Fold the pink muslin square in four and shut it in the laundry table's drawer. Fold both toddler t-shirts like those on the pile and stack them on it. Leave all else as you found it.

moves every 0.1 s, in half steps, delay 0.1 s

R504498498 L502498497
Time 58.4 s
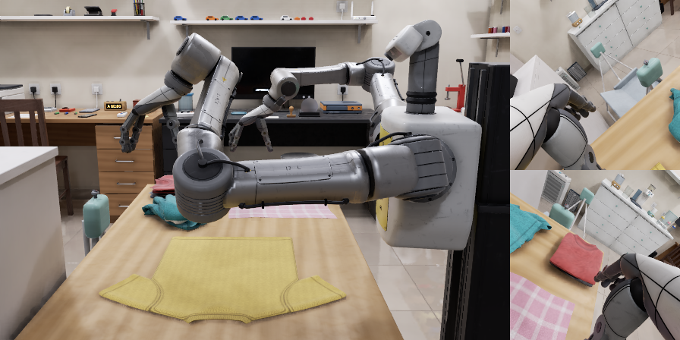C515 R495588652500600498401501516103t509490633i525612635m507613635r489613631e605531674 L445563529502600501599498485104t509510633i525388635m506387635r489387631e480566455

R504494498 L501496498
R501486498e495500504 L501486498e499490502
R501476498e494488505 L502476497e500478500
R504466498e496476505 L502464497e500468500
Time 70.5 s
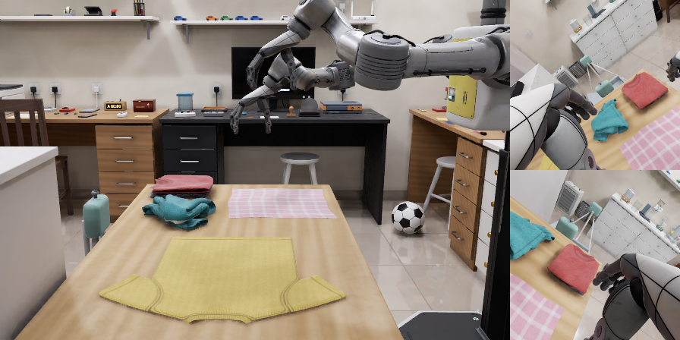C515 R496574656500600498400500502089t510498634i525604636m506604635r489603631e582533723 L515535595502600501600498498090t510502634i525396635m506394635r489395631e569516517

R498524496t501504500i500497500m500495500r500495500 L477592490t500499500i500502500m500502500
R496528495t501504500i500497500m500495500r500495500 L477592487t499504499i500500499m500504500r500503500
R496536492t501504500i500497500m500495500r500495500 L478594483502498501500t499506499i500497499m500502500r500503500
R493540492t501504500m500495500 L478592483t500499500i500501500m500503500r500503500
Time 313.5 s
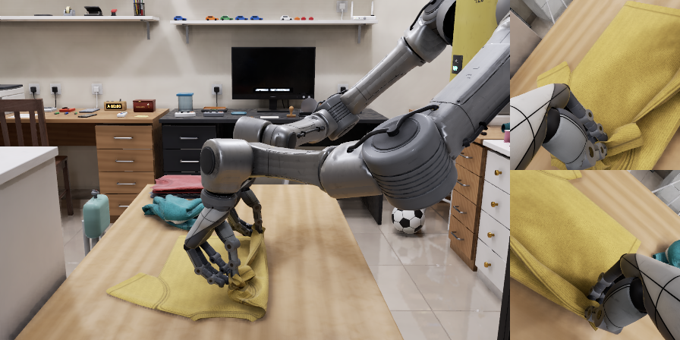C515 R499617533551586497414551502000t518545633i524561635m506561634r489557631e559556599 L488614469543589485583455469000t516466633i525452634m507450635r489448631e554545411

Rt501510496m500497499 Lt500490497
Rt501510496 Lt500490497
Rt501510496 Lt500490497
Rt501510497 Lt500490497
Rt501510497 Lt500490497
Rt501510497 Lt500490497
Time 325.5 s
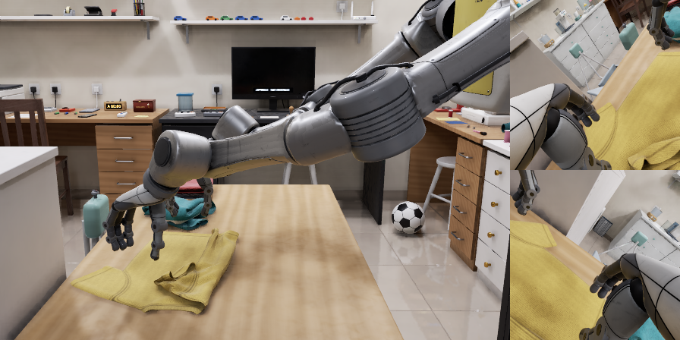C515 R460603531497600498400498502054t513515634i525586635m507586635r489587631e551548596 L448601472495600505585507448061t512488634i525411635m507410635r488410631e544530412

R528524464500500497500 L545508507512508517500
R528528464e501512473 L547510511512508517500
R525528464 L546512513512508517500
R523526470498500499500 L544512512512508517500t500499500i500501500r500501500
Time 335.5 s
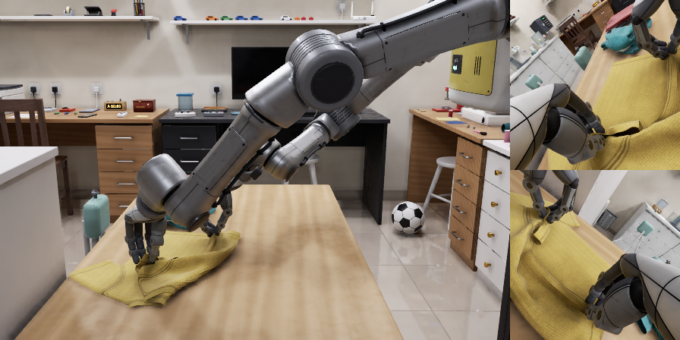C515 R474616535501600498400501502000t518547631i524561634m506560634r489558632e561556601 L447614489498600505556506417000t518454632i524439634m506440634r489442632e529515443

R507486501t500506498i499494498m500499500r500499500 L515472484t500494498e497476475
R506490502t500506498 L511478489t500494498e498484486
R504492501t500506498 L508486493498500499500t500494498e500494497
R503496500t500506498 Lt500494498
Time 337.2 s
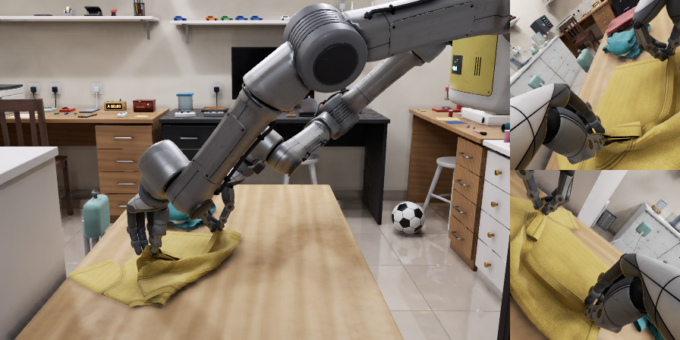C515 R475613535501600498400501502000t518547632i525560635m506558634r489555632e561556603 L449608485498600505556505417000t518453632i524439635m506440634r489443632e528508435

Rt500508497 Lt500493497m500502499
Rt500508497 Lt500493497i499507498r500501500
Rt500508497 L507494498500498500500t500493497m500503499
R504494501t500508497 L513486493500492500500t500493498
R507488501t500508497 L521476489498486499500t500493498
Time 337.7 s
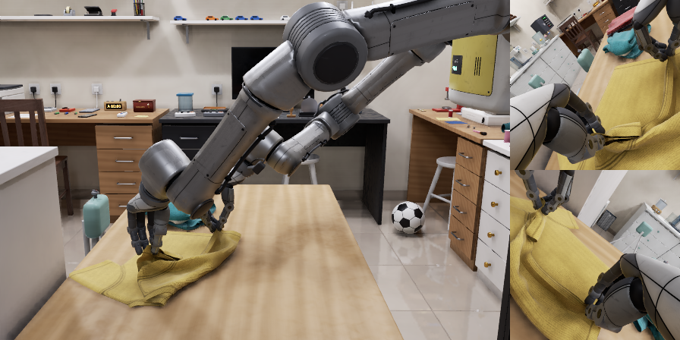C515 R475613535501600498400501502000t518547632i525560635m506558634r489555632e561556603 L449607485498600505557505418000t518454632i524440635m507440634r489444632e528508435

R510484500t500508497 L527470488497484498500t500492497
R511484499t500508497 L530464488498482496500t500492497
R510484500t500508497 L532464485496478495500t500492497
R510484500t500508497 L534462483495476496500t500492497
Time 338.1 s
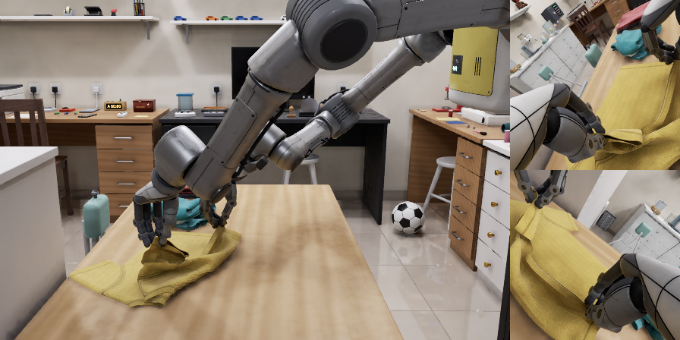C515 R477610535501600498400501502000t518547632i525560635m506558634r489555632e561555604 L455601483499600503567503426000t518453632i524440635m507440634r489444632e529499426

R513484500t500508497 L536466483495476496500t500492497
R514486501t500508497 L539466482498476496500t500492497
R514488501t500508497 L541472484498476496500t500492497
R514490501t500508497 L541478484498476499500t500492497
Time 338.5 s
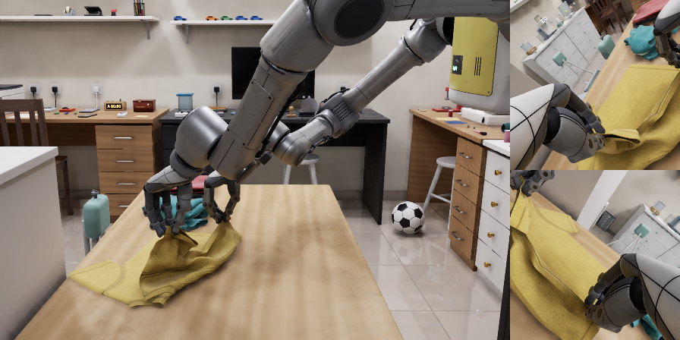C515 R479607535501600498400501502000t518547632i525560635m506558634r489555632e561555605 L462594479502600501580499440000t518453632i525440635m507440634r489444632e531491416

R516492499t500508497 L541482486498476499500t500492497
R516492499t500508497 L545486484498476499500t500492497
R518492499500500503500t500508497e502498507 L548488484500476500500t500492497
R521492499t500508497 L551490484500474500500t500492497
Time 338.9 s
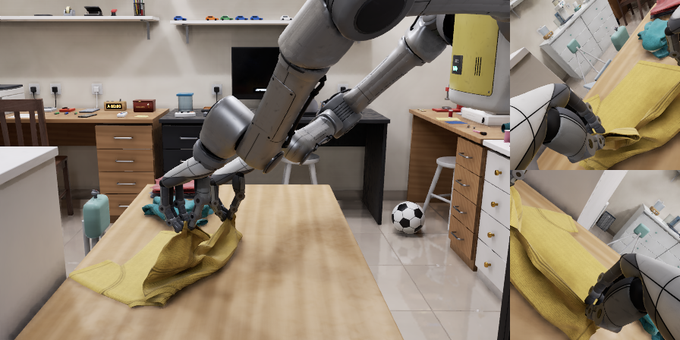C515 R482606535500600498400500502000t518547632i525560635m506558634r489555632e563556606 L471591476502600500589498455000t518453632i525440635m507440634r489444632e535490407

R524492498t500508497 L551490484500474500500t500492497
R524492498t500508497 L551490484500474500500t500492497
R526494500500500503500t500508497 L554492486500474497500t500492497e509502485
R526498500t500508497 L553494488498474499500t500492497e509502489
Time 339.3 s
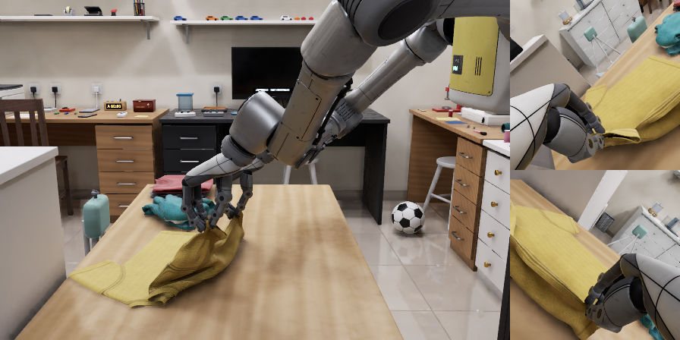C515 R487604534499600498400499502000t518547632i525560635m506558634r489555632e564556608 L482589472501600501596499474000t518453632i525440635m507440634r489444632e540492399

R527500501500500503500t500508497e512506504 L553498491500476500500t500492497e507508491
R526498500t500508497 L552500492500478500500t500492497
R528502499500500503500t500508497 L552504492498478499500t500492497
R524500498t500508497 L548502494499478502500t500492497
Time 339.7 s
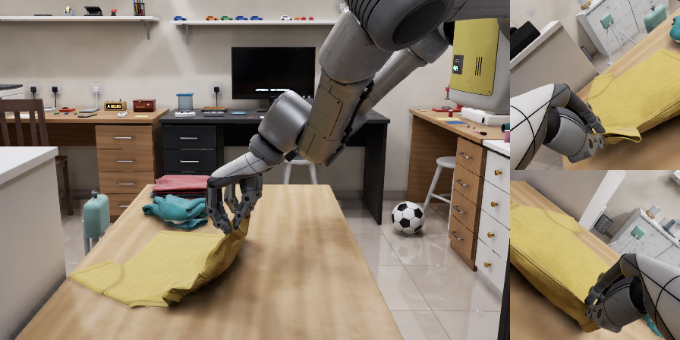C515 R492604534497600498400497502000t518547632i525560635m506558634r489555632e567558610 L493588470501600501600499491000t518453632i525440635m507440634r489444632e543493396

R527506498500500503500t500508497 L551510494499478502500t500492497
R527508498499500504500t500508497 L552514495499478502500t500492497e502526501
R530510498t500508497 L551518497499480502500t500492497e499530507
R527510498500500503500t500508497 L548518497499482504500t500492497e499530507
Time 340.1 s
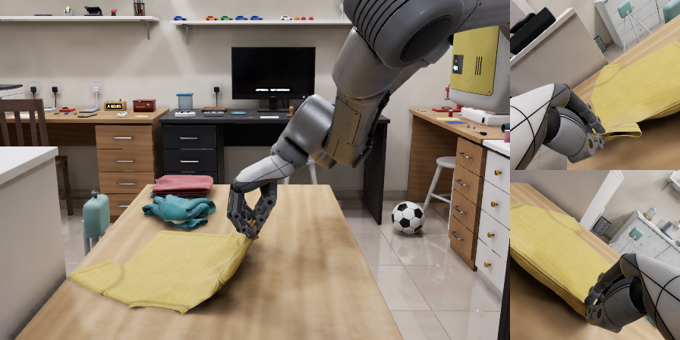C515 R497606534494600498400494502000t518547632i525560635m506558634r489555632e571560611 L503591469499600501600501508000t518453632i525440635m507440634r489444632e544498394

R527510498501500506500t500508497 L545520494499482504500t500492497
R527512498t500508497 L542520495499482504500t500492497
R527512498500500503500t500508497 L542518498499484504500t500492497
R525512497499500504500t500508497 L543518500498488503500t500492497
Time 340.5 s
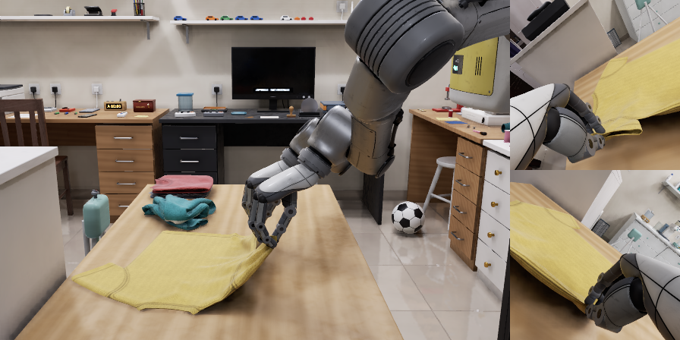C515 R502608533491600498400491502000t518547632i525560635m506558634r489555632e575563611 L512595468496600501598504521000t518453632i525440635m507440634r489444632e545505395

R524508498499500504500t500508497 L540516501498490503500t500492497
R526508500500500503500t500508497e512506504 L540516501498490503500t500492497e500532513
R528508499500500503500t500508497e512504504 L542516502498490503500t500492497e499532514
R527508498499500504500t500508497 L542516502499490504500t500492497e503534512
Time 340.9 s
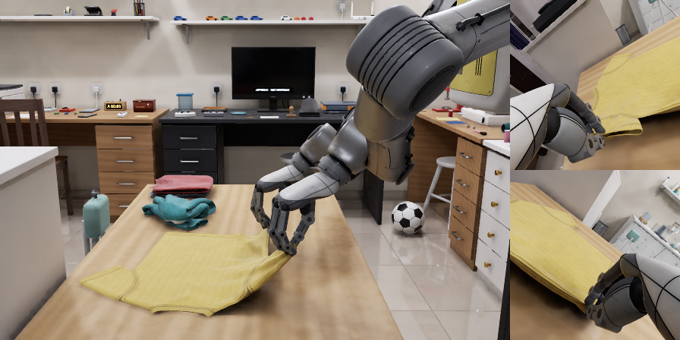C515 R508610533489599498401489502000t518547632i525560635m506558634r489555632e579565612 L521599468493600499596507528000t518453632i525440635m507440634r489444632e546513396

R526508500499500504500t500508497 L541516499499490504500t500492497e504532511
R527508498500500503500t500508497 L540514501498492503500t500492497e506534512
R526506500500500503500t500508497 L537514501498494503500t500492497e507534511
R523506500500500503500t500508497 L537514501498494503500t500492497e507532511
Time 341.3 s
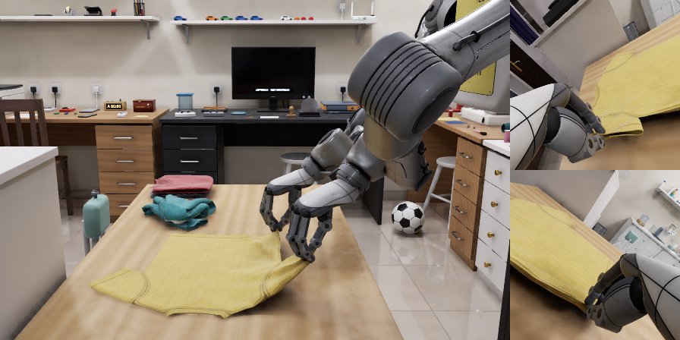C515 R513612532486599498401486502000t518547632i525560635m506558634r489555632e583566613 L529602468490600498593510535000t518453632i525440635m507440634r489444632e547520399

R521508499500500503500t500508497 L533512500499494502500t500492497e507528511
R518506499500500503500t500508497 L527510501499494502500t500492497e505524509
R517504501500500503500t500508497 L523510500499496502500t500492497
R513502500t500508497 L516506499499496502500t500492497
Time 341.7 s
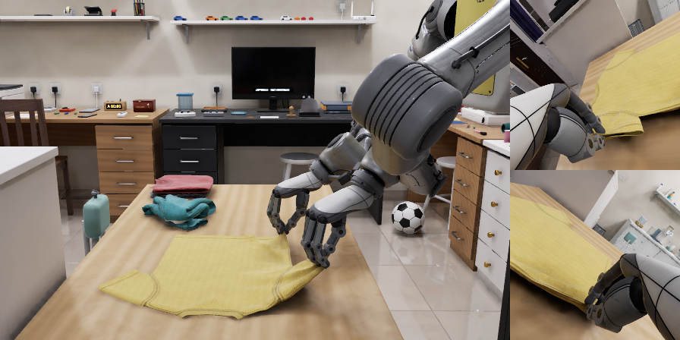C515 R517614532484599498401484502000t518547632i525560635m506558634r489555632e587568613 L535605468489599497592512538000t518453632i525440635m507440634r489444632e549526400

R508500499t500508497 Lt500492497
Rt500508497 L504500501t500492497
Rt500508497 Lt500492497
Rt500508497 Lt500492497
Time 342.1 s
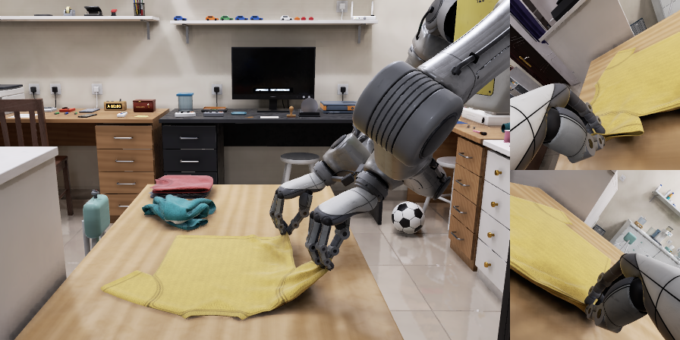C515 R518614532484599498401484502000t518547632i525560635m506558634r489555632e588569613 L536606468488599496591512540000t518453632i525440635m507440634r489444632e549528401

Rt500508497 Lt500492497
Rt500508497 Lt500492497
Rt500508497 L500498500t500492497
Rt500508497 Lt500492497
Rt500508497 Lt500492497
Rt500508497 Lt500492497
Rt500508497 Lt500492497
Rt500508497 Lt500492497
Rt500508497 Lt500492497
R499496502t500508497 L494494501500502500500t500492497
R494494501500500497500t500508497 L484488501501506498500t500492497
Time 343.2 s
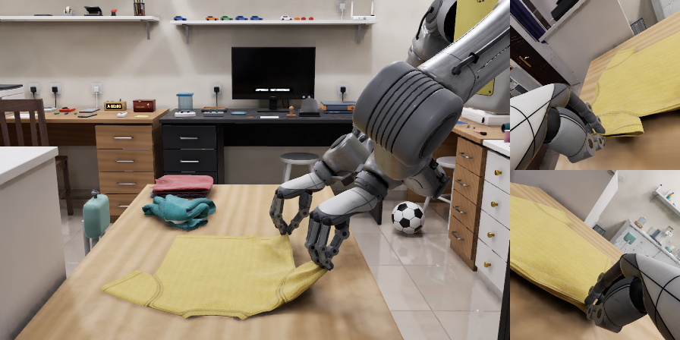C515 R518614532484599498401484502000t518547632i525560635m506558634r489555632e588569613 L536606468489599496591512539000t518453632i525440635m507440634r489444632e549528401

R490492500499500494500t500508497 L476482502502508497500t500492497
R486492499501500493500t500508497 L469478501502510494500t500492497e487454487
R484490501500500490500t500508497 L466478501503512492500t500492497e487448487
R483490502500500490500t500508497 L462476500503514492500t500492497e491448485
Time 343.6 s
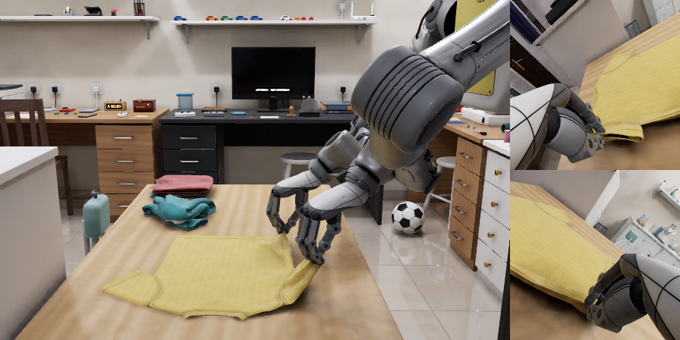C515 R516613532487599498401487502000t518547632i525560635m506558634r489555632e585568613 L531603468491600498593509535000t518453632i525440635m507440634r489444632e548522399

R483490502500500490500t500508497 L462478503503514492500t500492497e491452488
R483490502499500489500t500508497 L462480503503514492500t500492497
R483490502499500489500t500508497 L461482505502514491500t500492497
R485492503500500487500t500508497 L461484505502516491500t500492497
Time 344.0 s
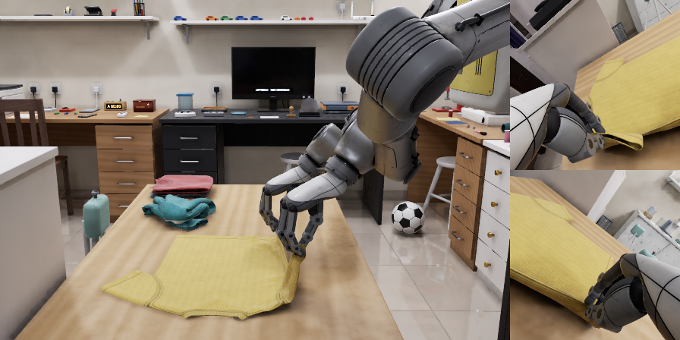C515 R512612532495600498400495502000t518547632i525560635m506558634r489555632e581565612 L523599469497600500597503525000t518453632i525440635m507440634r489444632e546512396

R483494502500500487500t500508497 L462488503503518490500t500492497
R483496502500500487500t500508497 L463488502503518490500t500492497e494456495
R483496502501500486500t500508497 L462488503501518488500t500492497
R482494504501500486500t500508497 L462490503501520488500t500492497
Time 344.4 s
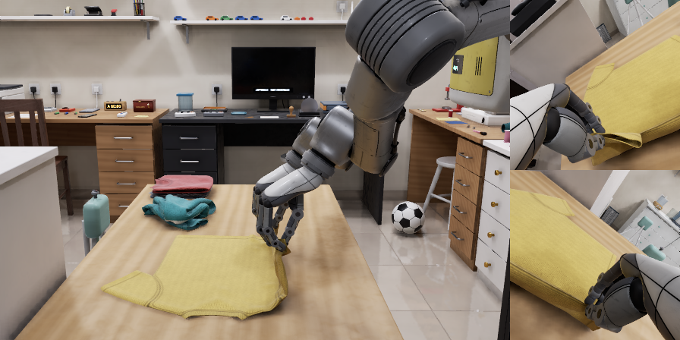C515 R509611533505600497400505502000t518547632i525560635m506558634r489555632e576563611 L514596469504600501599495513000t518453632i525440635m507441634r489444632e545503395

R482496504500500487500t500508497 L462492503501520488500t500492497
R483498502498500486500t500508497 L462492503501518488500t500492497
R483498502499500484500t500508497e469480491 L462496503500518487500t500492497
R483498502501500486500t500508497 L461500505500518487500t500492497
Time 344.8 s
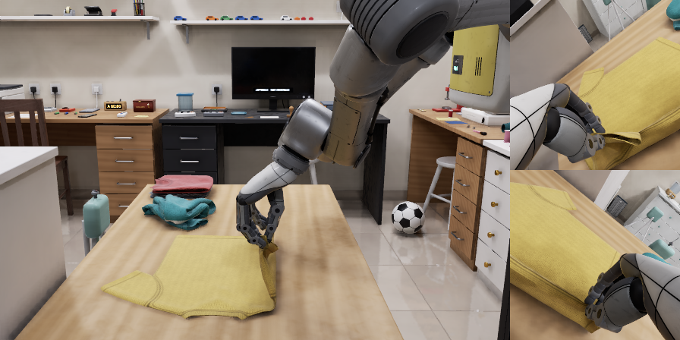C515 R505611533516599497401516502000t518547632i525560635m506558634r489555632e571561609 L506595470514599501599486498000t518453632i524440635m507441634r489444632e543496396

R483500502501500486500t500508497 L459504506499518489500t500492497
R486502502498500486500t500508497 L461510505499518489500t500492497e476484534
R486502502498500486500t500508497e479488488 L464516505499518489500t500492497e476484537
R486502502500500487500t500508497 L464518505497516490500t500492497e474490543
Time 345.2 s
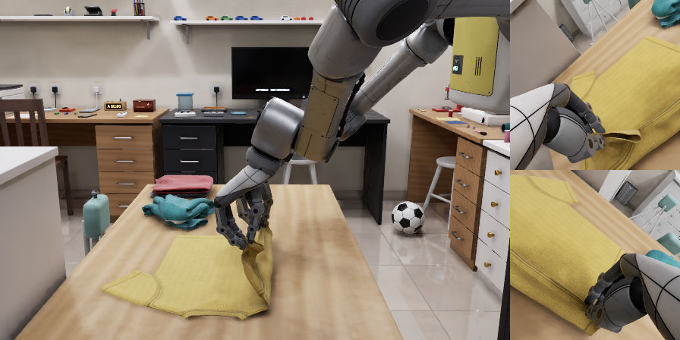C515 R502612533526596497404527502000t518547632i525560635m506558634r489555632e565558607 L498596470523597497596477485000t518453632i524440635m507441634r489444632e539491401

R486502499500500487500t500508497e479482481 L465518506497514490500t500492497e474490546
R490506500500500487500t500508497 L469522507497514490500t500492497e473498550
R486500502499500489500t500508497 L468516508499514492500t500492497
R490506503500500487500t500508497 L471522505497512490500t500492497
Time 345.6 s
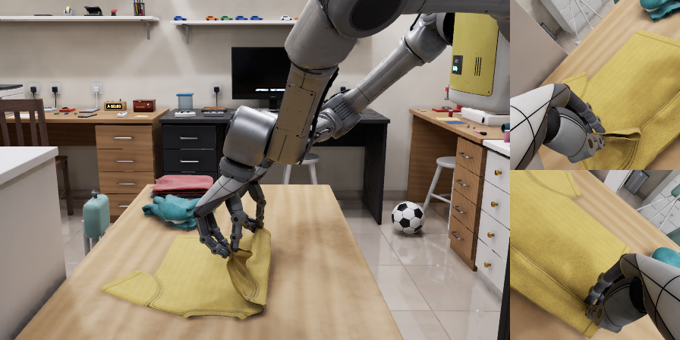C515 R499613533536593497407536502000t518547632i525560635m506558634r489555632e561555605 L490601471531595493591469475000t518453632i524440635m507441634r489444632e534489410

R489504501501500488500t500508497 L468520505496512492500t500492497
R492504501500500490500t500508497 L471524505495512491500t500492497
R492504501500500490500t500508497 L472526506495512491500t500492497
R492504501500500490500t500508497 L474524505495510491500t500492497
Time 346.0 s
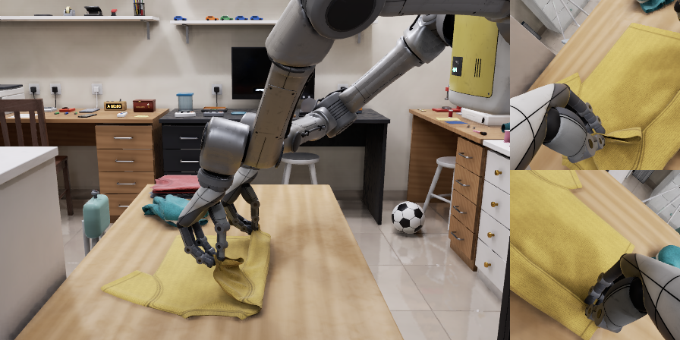C515 R497615534544590497410544502000t518547632i525560635m506558634r489555632e558554602 L483606472537592487586461467000t518453632i524440635m507441634r489444632e529489421

R492504501499500492500t500508497 L478524506496510492500t500492497
R494504501499500492500t500508497 L481520505495508494500t500492497
R497504500501500493500t500508497 L486518502496508495500t500492497
R498502499499500494500t500508497 L489514501498506496500t500492497e497532530
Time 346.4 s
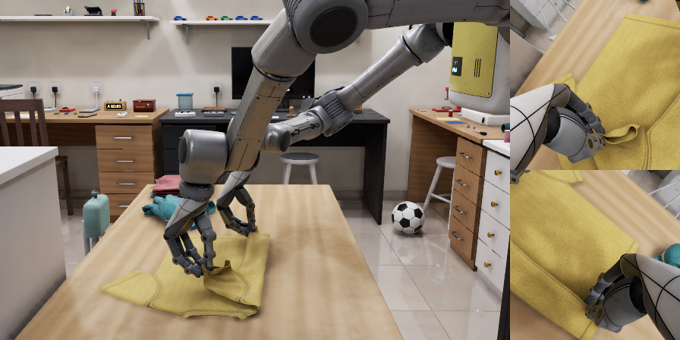C515 R495616534551586497414551502000t518547632i525560635m506558634r489555632e556553599 L478611473542589482580454463000t518453632i525440635m507441634r489444632e527495431

R498500499500500497500t500508497 L493508499497504498500t500492497
Rt500508497 L499502502t500492497
Rt500508497 Lt500492497
Rt500508497 Lt500492497
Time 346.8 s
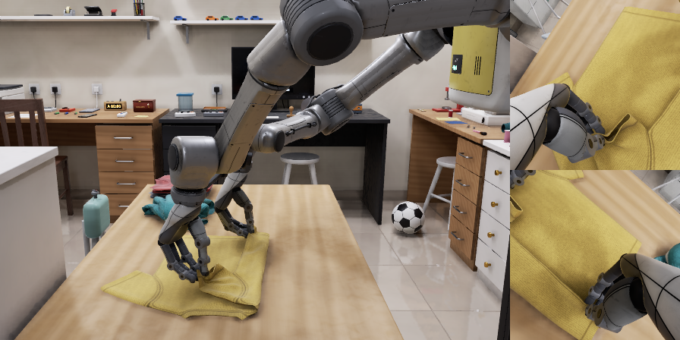C515 R495617534553584497416554502000t518547632i525560635m506558634r489555632e555552598 L476614473544587479578451461000t518453632i525440635m507441634r489444632e527498435

Rt500508497 Lt500492497
Rt500508497 Lt500492497
R502498501500500497500t500508497 L500498500498500499500t500492497
R496500502500500490500t500508497 L496500502495502491500t500492497
R490502500499500484500t500508497 L494502505491504483500t500492497
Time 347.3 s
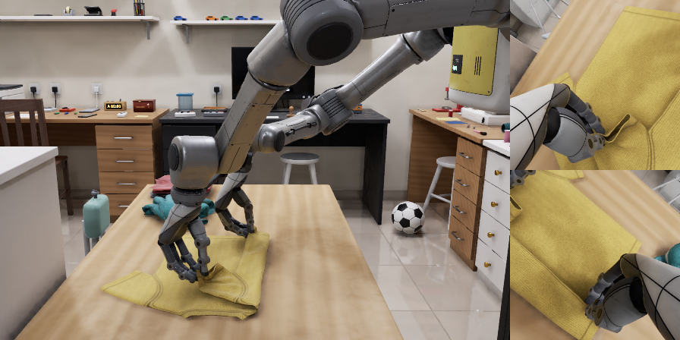C515 R495617534554584497416554502000t518547632i525560635m506558634r489555632e555552598 L475614473544587479578451461000t518453632i525440635m507441634r489444632e527498435

R486502499499500482500t500508497 L493502509489504479500t500492497
R487500500499500484500t500508497 L494502511491504483500t500493498
R489496501501500496500t500503499i499495499m500500499r500502500 L495498509t500497499i499504499m500501500r500498500
R493494499501500508500t499496501i499500500m500503501r500506500 L496496505500502503500t499504501i500500499m500498501r500495500
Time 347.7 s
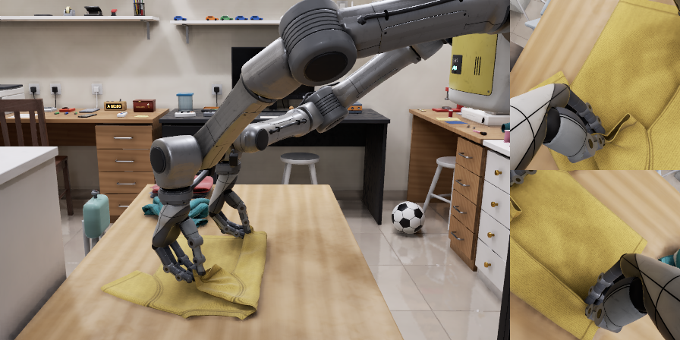C515 R492618534564577497423564502000t518547632i525560635m506558634r489555632e550549592 L473614474555579472569439463000t518453632i525440635m507441634r489444632e527507444

R494492498501500516500t498489502i500506500m500508501r500509499 L495492504506502512500t498512501i500494500m500493501r500491500
R494492501500500520500t499492502i500503500m500504501r500506500 L493490502508500516500t498508502i501497501m500497501r500495500
R493490499502500524500t498491501i501506500m500505500r500506500 L491490505509500517500t499508501i500495501m500495500r500494500
R492492501500500526500t499497500i500502500m500501500r500503500 L492492507510500520500m500498500
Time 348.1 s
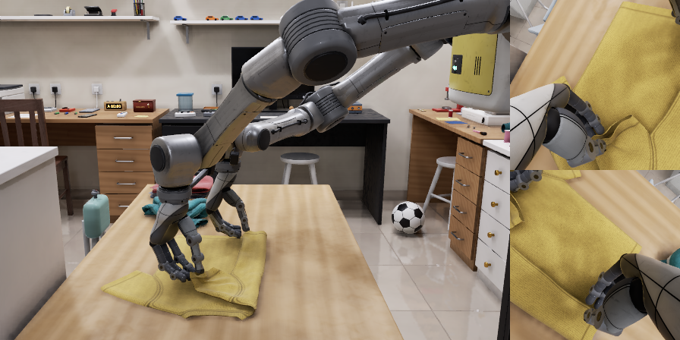C515 R490616534556582497418557502009t517539634i525563635m506564635r489563631e551549594 L471613475550583474573444460010t517462634i525436635m507436635r489436631e527505443

R490492500499500527500t499495500i500505500m500504500r500505500 L489492507513500523500t499505500i500495500m500494500r500494500e499478479
R487492500501500528500t500499500i500501500m500501500r500502500 L488492506514500524500t500501500i500499500m500499500r500499500
R484490501502500530500t499496500i500504500m500504500r500504500 L485490506515500527500t499503500i500497500m500497500r500497500
R483488499499500530500t500498500i500501500m500502500r500502500 L484490508516502528500t500501500m500499500r500499500e506496467
